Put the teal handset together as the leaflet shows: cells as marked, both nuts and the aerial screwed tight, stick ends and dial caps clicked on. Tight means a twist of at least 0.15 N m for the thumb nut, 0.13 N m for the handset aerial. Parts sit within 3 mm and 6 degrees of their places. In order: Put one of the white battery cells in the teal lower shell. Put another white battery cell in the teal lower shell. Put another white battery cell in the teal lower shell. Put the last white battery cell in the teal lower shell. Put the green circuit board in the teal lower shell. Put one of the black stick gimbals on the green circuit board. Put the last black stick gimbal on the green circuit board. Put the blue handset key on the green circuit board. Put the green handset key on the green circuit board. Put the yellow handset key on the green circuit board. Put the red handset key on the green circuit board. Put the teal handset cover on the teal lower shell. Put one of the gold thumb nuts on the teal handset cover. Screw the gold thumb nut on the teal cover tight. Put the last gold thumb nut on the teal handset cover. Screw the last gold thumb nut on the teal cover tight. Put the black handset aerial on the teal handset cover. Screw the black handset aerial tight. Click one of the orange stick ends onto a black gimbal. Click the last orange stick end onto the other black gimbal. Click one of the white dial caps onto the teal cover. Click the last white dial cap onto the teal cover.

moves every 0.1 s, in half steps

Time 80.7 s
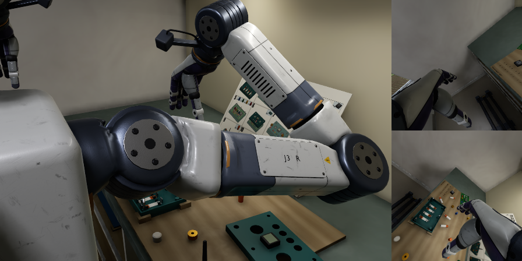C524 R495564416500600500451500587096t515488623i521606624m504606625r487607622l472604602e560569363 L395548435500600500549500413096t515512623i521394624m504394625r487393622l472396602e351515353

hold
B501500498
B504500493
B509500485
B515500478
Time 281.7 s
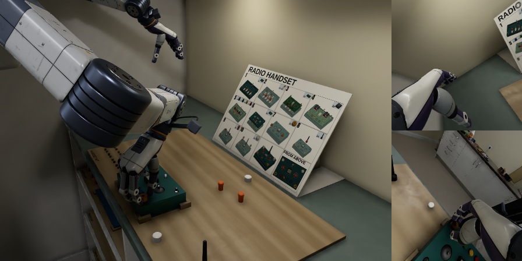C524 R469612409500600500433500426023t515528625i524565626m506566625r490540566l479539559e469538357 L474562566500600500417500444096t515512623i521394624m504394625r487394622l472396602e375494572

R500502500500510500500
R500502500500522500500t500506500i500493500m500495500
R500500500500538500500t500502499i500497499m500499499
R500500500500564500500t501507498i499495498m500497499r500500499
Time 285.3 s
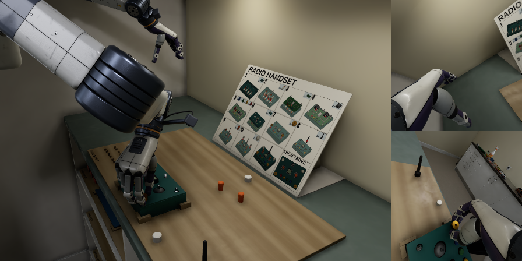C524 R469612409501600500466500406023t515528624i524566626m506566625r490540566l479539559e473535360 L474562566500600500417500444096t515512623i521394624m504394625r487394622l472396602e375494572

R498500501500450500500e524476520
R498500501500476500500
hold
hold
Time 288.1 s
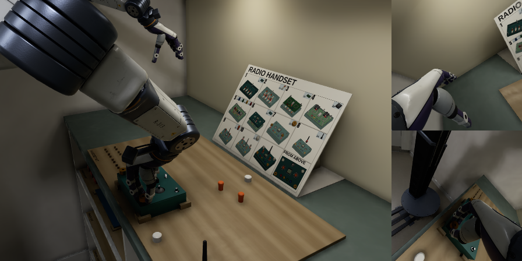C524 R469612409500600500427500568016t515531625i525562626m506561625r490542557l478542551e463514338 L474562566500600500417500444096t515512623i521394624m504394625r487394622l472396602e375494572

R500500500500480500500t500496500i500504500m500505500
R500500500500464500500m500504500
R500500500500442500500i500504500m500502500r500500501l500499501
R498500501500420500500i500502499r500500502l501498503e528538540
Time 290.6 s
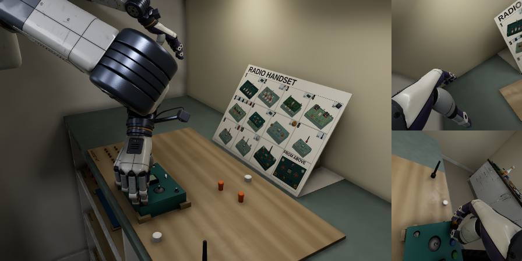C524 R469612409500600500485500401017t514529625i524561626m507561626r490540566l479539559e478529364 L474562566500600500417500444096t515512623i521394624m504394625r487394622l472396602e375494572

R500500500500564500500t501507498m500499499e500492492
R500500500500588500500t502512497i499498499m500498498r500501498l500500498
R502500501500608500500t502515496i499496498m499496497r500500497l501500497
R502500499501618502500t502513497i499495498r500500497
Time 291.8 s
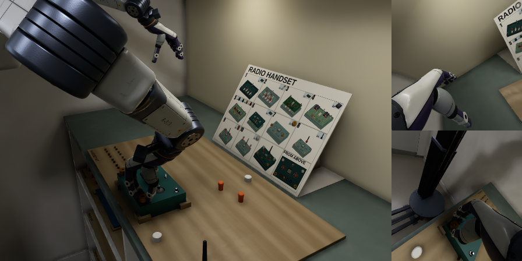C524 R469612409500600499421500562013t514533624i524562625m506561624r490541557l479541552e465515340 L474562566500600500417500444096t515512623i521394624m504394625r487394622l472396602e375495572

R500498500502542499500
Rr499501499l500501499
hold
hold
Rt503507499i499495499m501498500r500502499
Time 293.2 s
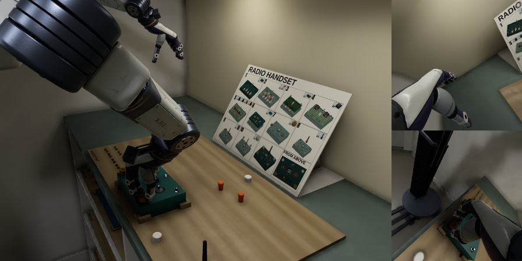C524 R469612409500600500426500567016t514532625i524562625m506562625r490543556l478542551e464513338 L475562566500600500417500444096t515512623i521394624m504394625r487394622l472396602e375495572

R498498501500454500500t500497500i500504500m500504500e519520524
R500500500500430500500t500498500i500503500
R501500502500410500500i500501500m500501500
R501502502498400501500
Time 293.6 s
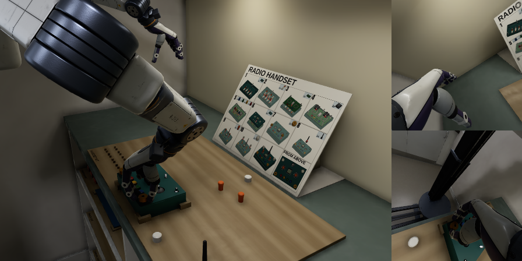C524 R469612409500600501403500525022t514529625i524566625m506565625r490543556l478542551e468518343 L474562566500600500417500444096t515512623i521394624m504394625r487394622l472396602e375494572

R501500502498394501500
R500500500498392501500t500499500r500499502l500499503e533536559
R500500500498392501500r500498506
R500500500500392500500r500500505l501498506
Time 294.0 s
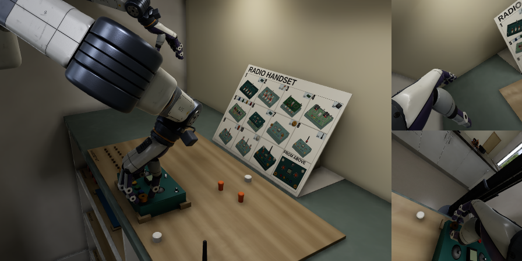C524 R469612409500600500410500457023t514528625i524566625m506565625r490541560l478541554e474525354 L474562566500600500417500444096t515512623i521394624m504394625r487394622l472396602e375494572

R498502501500392500500t501500500r500499503
R500500500499392498500m500501501r500500502l500500503
R500500500498392499500r500500502l500500502
R500500500498396499500r500500502l500500502
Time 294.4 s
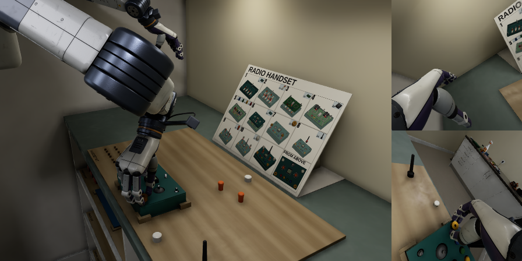C524 R469612409500600500451500413023t515528625i524566625m506566625r490541563l478540558e477529361 L475562566500600500417500444096t515512623i521394624m504394625r487394622l472396602e375494572

R498500501498412501500r500500502e512502521
R498500501500434500500e513492517
R500500500500462500500r500500501
Rr500499501
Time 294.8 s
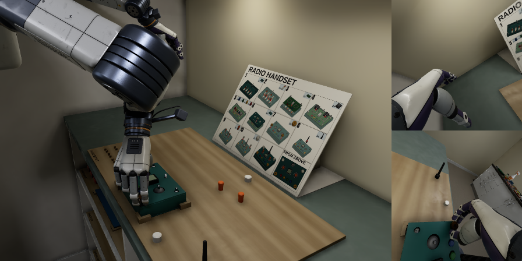C524 R469612409500600500497500400023t515528625i524566625m506566626r490541565l478539559e479528364 L474562566500600500417500444096t515512623i521394624m504394625r487394622l472396602e375494572

R500500500
hold
Rr500500501
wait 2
R500502500
hold
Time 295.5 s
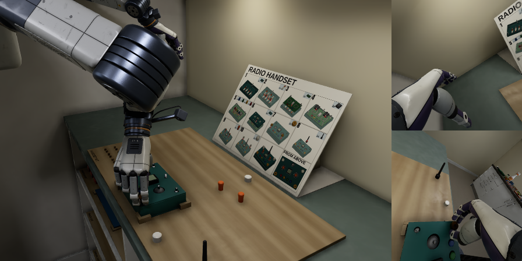C524 R469612409500600500497500400023t515528625i524566625m506566626r490540566l478539559e479528364 L474562566500600500417500444096t515512623i521394624m504394625r487394622l472396602e375494572

hold
hold
R502500499500504500500t500506500i500495500m500494500
R502500499500508500500
R502500499500522500500t500506500i500495500m500494500
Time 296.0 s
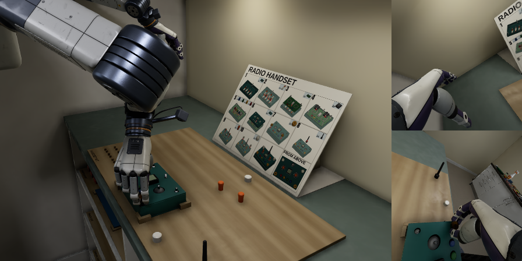C524 R469612409500600500494500400016t515531625i524562625m506562626r490540566l478539559e479528364 L474562566500600500417500444096t515512623i521394624m504394625r487394622l472396602e375494572

R500500500500536500500t500500499i500495500m500499499
R499502498500564500500t500504499i499499500m500498499
R500502500500588500500t502509498i499498499m500496498r500500499
R500500500500608500500t502512497i499497498m500495498r500500497l501500497
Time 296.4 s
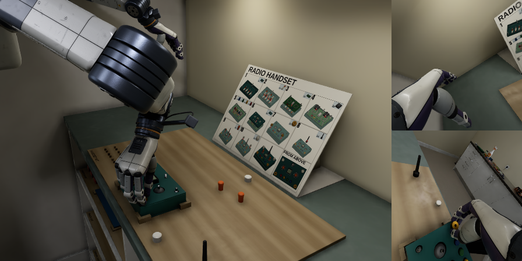C524 R469612409500600500451500413014t514532625i524561626m506561625r490540566l478539559e478528362 L474562566500600500417500444096t515512623i521394624m504394625r487394622l472396602e375494572

R500500500500616500500
R499500498502620499500t502512496i499495498m500494498r500500497e480474452
R499500498502620499500t502513496i499494498r500500497l501501498
R499500498502622499500l501501498
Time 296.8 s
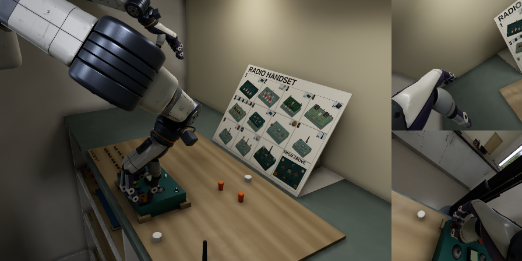C524 R469612409500600500407500463013t515532624i524561625m506561625r490540562l479540556e474525354 L475562566500600500417500444096t515512623i521394624m504394625r487394622l472396602e375494572

R500500500500622500500r500500497l500500498
R500498500500620500500r500500497l500500498
R500498500502616499500
R502498499502598499500r500501497l500501498
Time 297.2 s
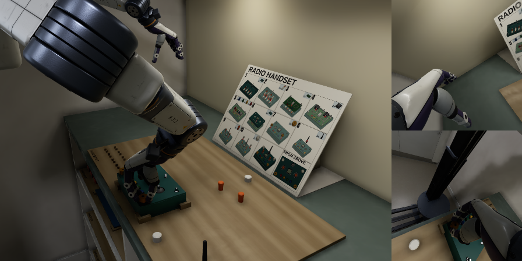C524 R469612409500600499412500548013t515533624i524561625m506561626r490540559l479540553e468517343 L475562566500600500417500444096t515512623i521394624m504394625r487394622l472396602e375494572

R502498499502576499500
R500500500502542499500
Rr500501499l500501499
hold
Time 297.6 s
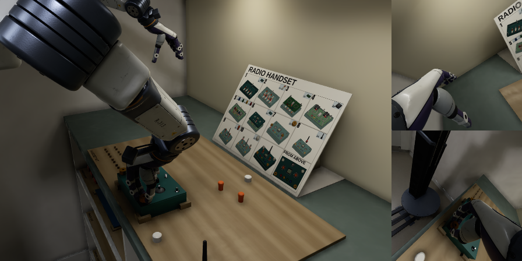C524 R469612409500600500428500569013t515533624i524561625m506561626r490541557l478541552e464512338 L474562566500600500417500444096t515512623i521394624m504394625r487394622l472396602e375494572

hold
Rr499501499
hold
R498498501
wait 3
R501500502500496500500t501506499i499497500m500497499
R501500502500492500500t501500500i500500501m500499500
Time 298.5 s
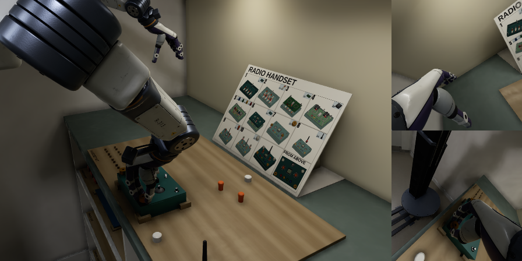C524 R469612409500600500427500568014t515532624i524561625m506561626r490542556l478542551e464512338 L475562566500600500417500444096t515512623i521394624m504394625r487394622l472396602e375494572

R501500502500484500500t500498500i500502500m500502500
R500500500500474500500t499496500i500504499m500505500
R500500500500454500500
R500500500500432500500i500502500e526528534
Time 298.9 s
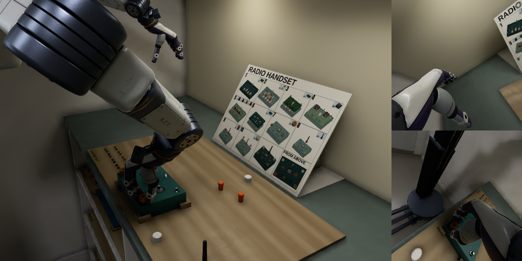C524 R469612409500600500416500555021t515528625i524564625m506565626r490542556l478542551e466515340 L474562566500600500417500444096t515512623i521394624m504394625r487394622l472396602e375494572

R499500502500412500500r500500503l501498503
R501500502500398500500r500499504l500499503
R498500501498392501500i499500500r500500505l501498505
R500500500498392499500r500500504l500499503
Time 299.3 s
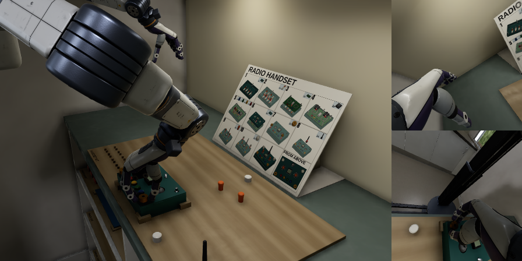C524 R469612409500600501400500505023t515528625i524565625m506566626r490542559l478541554e471522349 L475562566500600500417500444096t515512623i521394624m504394625r487394622l472396602e375494572

R500500500498390499500r500500504
R500500500498392499500r500500502l500500502e527522553
R498500501498390501500r500500502
R498500501498392501500
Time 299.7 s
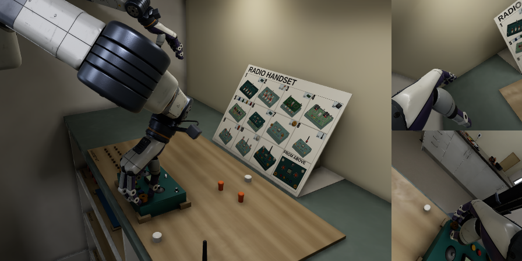C524 R469612409500600500426500432023t515528625i523565625m506566626r490542564l478540558e476527359 L475562566500600500417500444096t515512623i521394624m504394625r487394622l472396602e375494572

R498500501500390500500l501500502
R500500500499394498500r500499501
R500500500499410498500e512498521
R498500501498434499500r500499501e516488520
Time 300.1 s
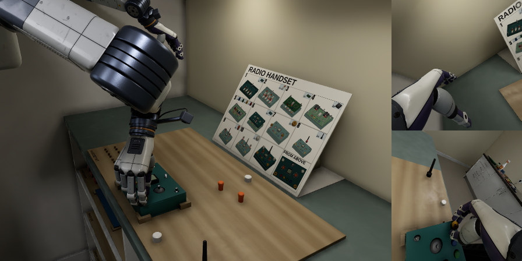C524 R469612409500600501479501402023t515528625i523565625m506566626r490541565l479539559e479528364 L474562566500600500417500444096t515512623i521394624m504394625r487394622l472396602e375494572

R498500501498464501500
R500502500500486500500
R500502500500498500500
R499500498
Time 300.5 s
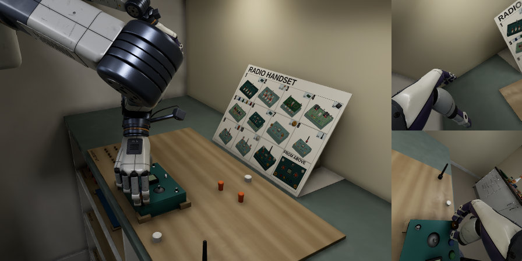C524 R469612409500600500502500400023t515528625i523565625m506566626r490540566l479540559e480527366 L475562566500600500417500444096t515512623i521394624m504394625r487394622l472396602e375494572

hold
R499500498500502500500t500507499i500496500m500494499
R499500498500506500500
R499500498500516500500t500506500i500495500m500494500
R499500498500528500500t501500500i501500500m500495500
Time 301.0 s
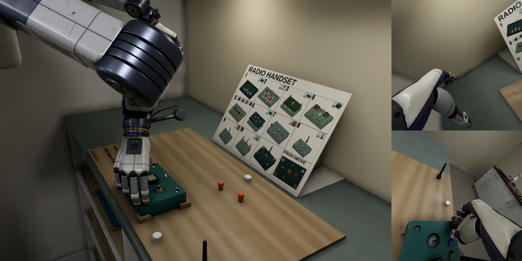C524 R469612409500600500498500400016t514531625i524562626m506561625r490540566l479540559e480527365 L474562566500600500417500444096t515512623i521394624m504394625r487394622l472396602e375494572

R499500498500550500500t501504499i500499500m500499500
R500502500500576500500t502509497i499497499m500498498r500500498l500500498
R502500499500600500500t502513496i499495498m500498497r500500497
R502500499500616500500i499495498m500496498l501500497
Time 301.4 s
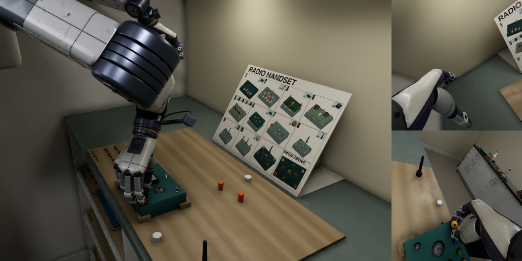C524 R469612409500600500463500407014t514531624i524562625m506560625r490540565l479540558e479527363 L474562566500600500417500444096t515512623i521394624m504394625r487394622l472396602e375494572

R501500498500624500500r500500497e483478455
R501500498500626500500r500500497l501501498
R501498498502628499500t504511497l500500498
R501500498502628499500r500500497l500500498
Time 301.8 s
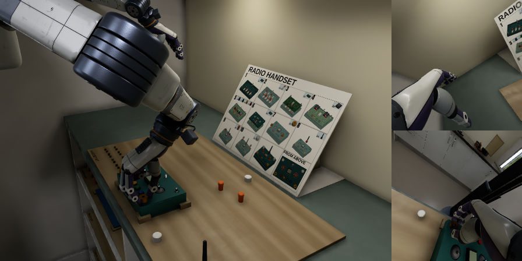C524 R469612409500600499404500471013t513532624i524561625m506560625r490540561l479540555e475523354 L475562566500600500417500444096t515512623i521394624m504394625r487394622l472396602e375494572

R501500498502628499500
R499500496502626501500r500501497l500501498
R499498496502614499500
R499498496500592500500
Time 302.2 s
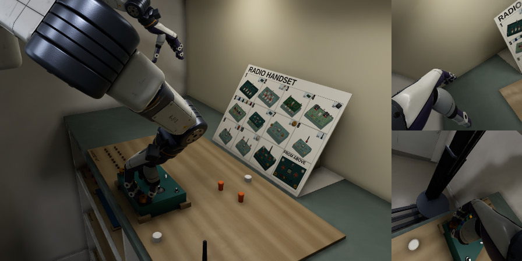C524 R469612409500600500409500541014t514532624i524561625m506559625r490541558l478540553e467515342 L475562566500600500417500444096t515512623i521394624m504394625r487394622l472396602e375494572

R499498496500562500500r500501498l500501498
R498500499502532501500
R498500499
Rr500502499
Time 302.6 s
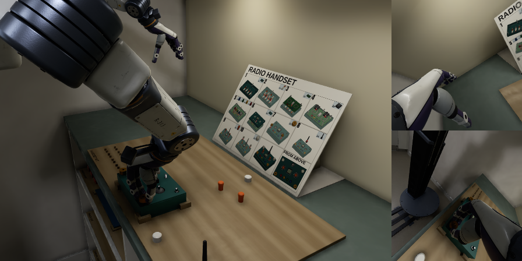C524 R469612409500600500429500571014t514532624i524562625m506560625r490542556l478542551e464512338 L475562566500600500417500444096t515512623i521394624m504394625r487394622l472396602e375494572

hold
Rt503508498i499496499m500497499r500501500
R496500499498496499500t501503500i500499500m500499500r500499500
R495500497498490499500t500499500i500501500m500501500
R495500497500484500500t500497500i500503500m500503500r500499500
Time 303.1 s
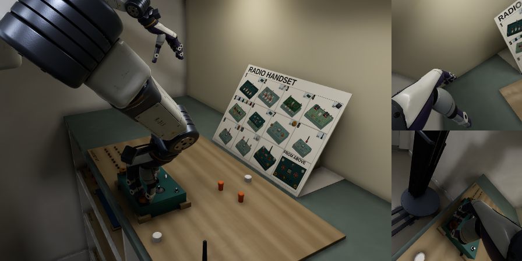C524 R469612409500600500429500570015t514531624i524562625m506560625r490543556l478542551e465512338 L475562566500600500417500444096t515512623i521394624m504394625r487394622l472396602e375494572

R498500499500474500500i500503500m500503500
R498500501500454500500i500502500
R501500502500430500500e529528536
R501500502500408500500
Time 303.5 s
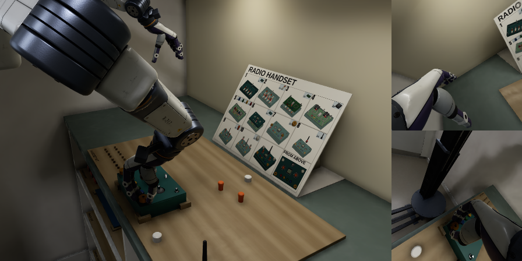C524 R468612409500600500412500547021t514528624i524565625m506563625r490542556l478542551e467515342 L474562565500600500417500444096t515512623i521394624m504394625r487394622l472396602e375494572

R501500502500394500500
R501500502498390501500
R501500502498388501500
R500500500498388501500e533526559
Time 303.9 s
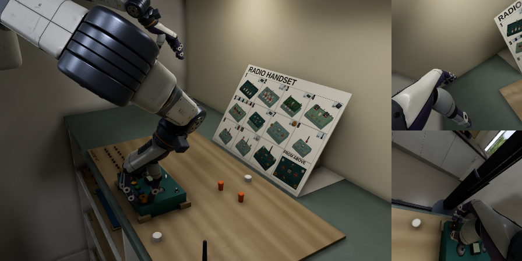C524 R469612409500600500401500488021t514528624i524565625m506563625r490542556l478542551e474522352 L475562566500600500417500444096t515512623i521394624m504394625r487394622l472396602e375495572

R498500501498388501500m500502500r500499502l500499503
R500500500498388499500t501500500r500499506
R498500501499388498500
R500500500500388500500l500500502
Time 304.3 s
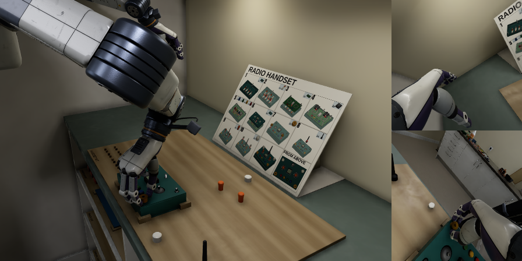C524 R469612409500600500441500419022t514528624i524565625m506565625r490541561l478541554e478526361 L475562566500600500417500444096t515512623i521394624m504394625r487394622l472396602e375494572

R500500500500392500500r500500502
R500500500498408501500r500500502l500500502
R498500501498432499500i500501500r500499503e514492519
R499500502499462498500r500500502l500500502
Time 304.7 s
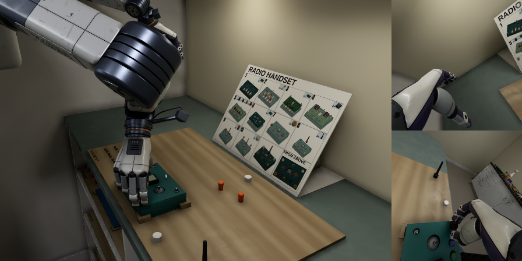C524 R469612409500600500498500400022t515528624i524565625m506565625r490541563l478541556e480527365 L474562566500600500417500444096t515512623i521394624m504394625r487394622l472396602e375494572

R501500502500484500500r500500502
Rl501499503
hold
Rl501499502
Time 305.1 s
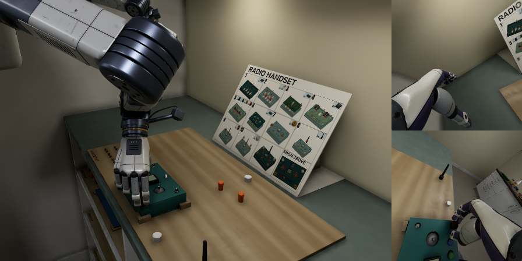C524 R469612409500600500505500400022t515528624i524566625m506565625r491541565l478540559e481526366 L474562566500600500417500444096t515512623i521394624m504394625r487394622l472396602e375494572

Rr500500501
hold
hold
R501500498
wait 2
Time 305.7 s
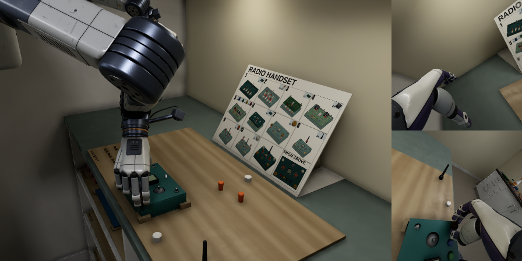C524 R469612409500600500505500400022t515528624i524566625m506565625r491540566l479539560e481526366 L474562566500600500417500444096t515512623i521394624m504394625r487394622l472396602e375494572

R500500500
hold
R501500502500502500500t500505500i500496500m500495500
R501500502500506500500
R501500502500516500500t500502500i500496500m500495500
R500500500500528500500t500499500i500495500m500499500
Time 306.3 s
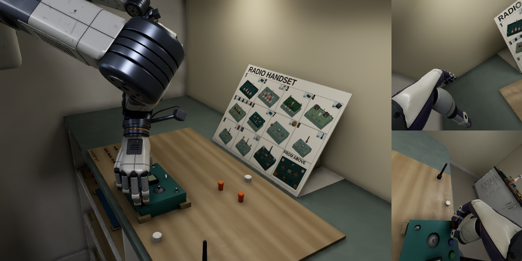C524 R469612409500600500501500400017t514530625i524562625m506562626r491540566l479539560e481526366 L474562566500600500417500444096t515512623i521394624m504394625r487394622l472396602e375494572

R500502500500550500500t501503499i500499500m500498499
R500502500500576500500t501508498i499499499m500496498r500500499l500500499
R500502500500600500500t502511498i499499499m500495498r500500497l500500497
R500500500500616500500i499497499l501500497
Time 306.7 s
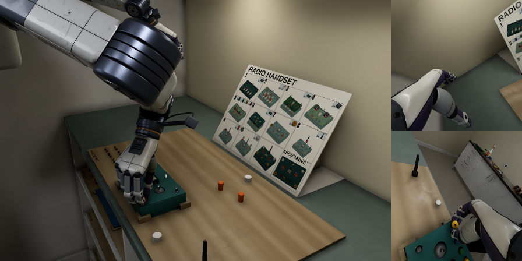C524 R469613409500600500457500410015t514532624i524562625m506561625r491540565l479539558e479526364 L474562566500600500417500444096t515512623i521394624m504394625r487394622l472396602e375494572

R500500500500622500500t502509498i499496499m500495498r499500497
R499500498502624499500t502510497i499495499r499500497l501501498
R499500498502626499500t502511496i499494498m499494497l500500498e473468441
R499498498502626499500m499494498r500500497l500500498
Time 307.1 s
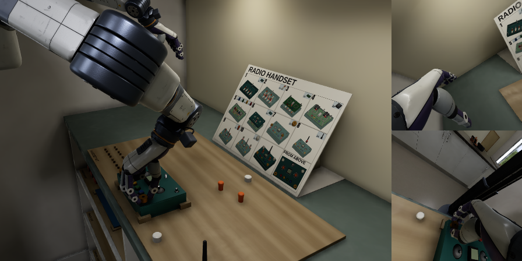C524 R469613409500600500402500478014t514532624i524561625m506560625r490540561l479540555e475523354 L475562566500600500417500444096t515512623i521394624m504394625r487394622l472396602e375494572

R500498500500628500500l500500498
R500498500502626499500t502511497m500496499r500501497l500501498
R500498500502612499500
R499498498502590499500m500496498r500501498l500501498
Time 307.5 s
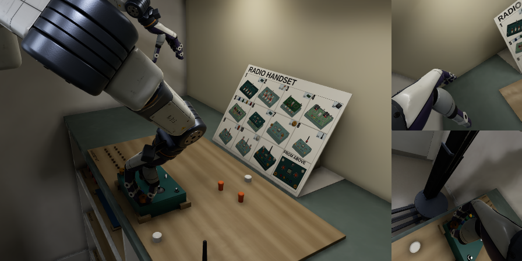C524 R469613409500600499415501553014t514532624i524561625m506560625r490541558l478541553e468515342 L474562566500600500417500444096t515512623i521394624m504394625r487394622l472396602e375494572

R500498500502562499500
Rr500501498
Rt502509498i499496499l500501499
Rt502507498m500497499r500501499
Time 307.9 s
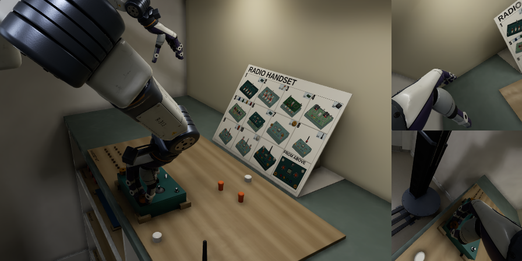C524 R469613409500600500427500568014t514532624i524562625m506560625r490542556l478542551e465512339 L475562566500600500417500444096t515512623i521394624m504394625r487394622l472396602e375494572

R498498501500500500500r500501500
Ri499496499
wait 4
R498498501
hold
hold
R498498501500496500500t501504499i500498499m500499499
R498498501500492500500t500501500i500501500m500501500
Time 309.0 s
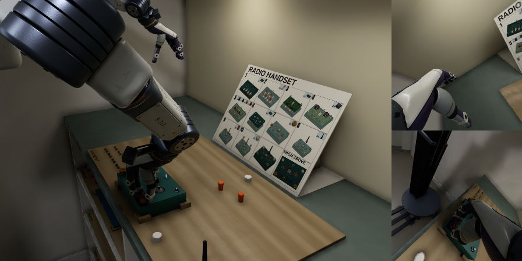C524 R469613409500600500427500568014t514532624i524561625m506560625r490543556l478542551e465512339 L475562566500600500417500444096t515512623i521394624m504394625r487394622l472396602e375494572

R498498501500484500500t500498500i500503500m500502500
R498498501500474500500t500497500i500504500m500504500
R498500501500454500500m500503500
R500500500500432500500i500501500
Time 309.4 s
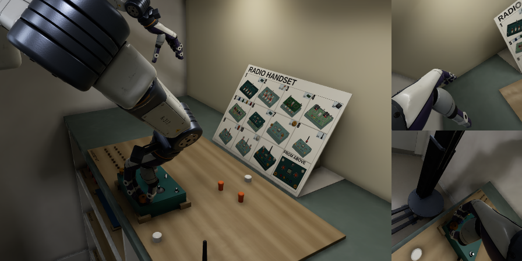C524 R469612409500600500416500555022t514528624i524565625m506564625r490543556l478542551e466514341 L474562566500600500417500444096t515512623i521394624m504394625r487394622l472396602e375494572

R501502502500408500500e537534550
R502500501500396500500
R501500502498390501500m500502500r500500501l500500501
R500500500498388501500r500499502l501498503
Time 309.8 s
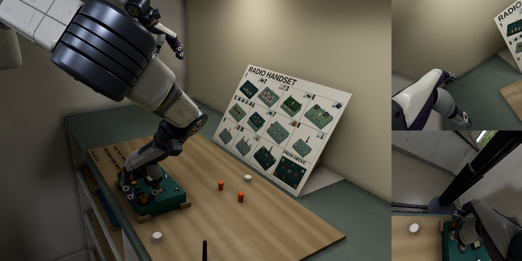C524 R469612409500600501400500494022t514528624i524565625m506564625r490543557l478542551e473520350 L475562566500600500417500444096t515512623i521394624m504394625r487394622l472396602e375494572

R498500501498388499500r500498506l501497504
R500500500498386499500t501500500r500499505l500499503
R500500500498386499500r500499503l500500502e525518551
R500500500498386501500r500500502l500500502
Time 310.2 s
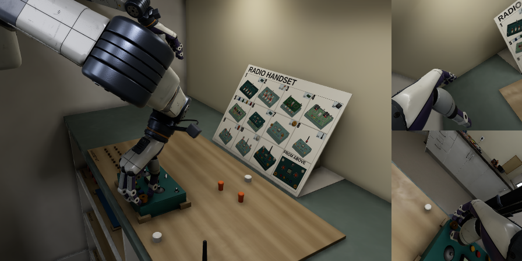C524 R469612409500600500430500429023t515528624i524565625m506566625r490541562l478540555e478525360 L474562566500600500417500444096t515512623i521394624m504394625r487394622l472396602e375494572

R500500500500386500500r500500502
R498500501500392500500r500500502l500500502
R498500499499408498500r500500502
R498500499498430499500r500500502l500500502e511494518
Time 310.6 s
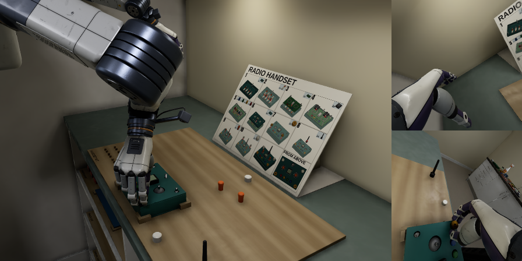C524 R469612409500600501493501400023t515528624i524565625m506566625r490541564l478540557e480527365 L474562566500600500417500444096t515512623i521394624m504394625r487394622l472396602e375495572

R500500500498462499500
R502500501500484500500
Rl501500501
hold
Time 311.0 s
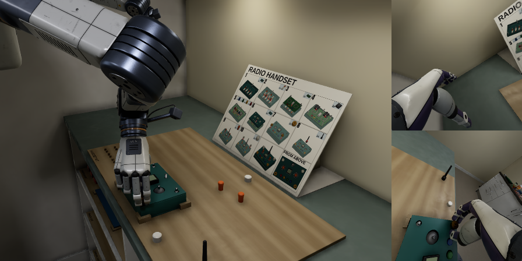C524 R469612409500600500510500401023t515528624i524565625m506566625r490541566l478540559e481526367 L475562566500600500417500444096t515512623i521394624m504394625r487394622l472396602e375494572

Rl501499501
hold
hold
R499502498
R501502498
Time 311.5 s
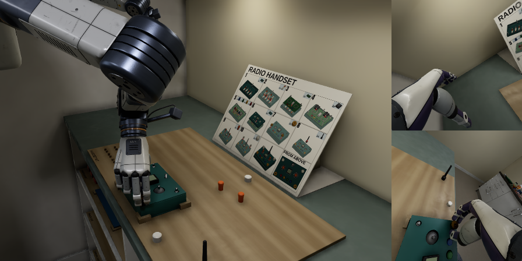C524 R469612409500600500510500401023t515528624i524565625m506566625r490541566l479539560e481526366 L474562566500600500417500444096t515512623i521394624m504394625r487394622l472396602e375494572

hold
hold
hold
R501500502500504500500t500505500i500496500m500495500
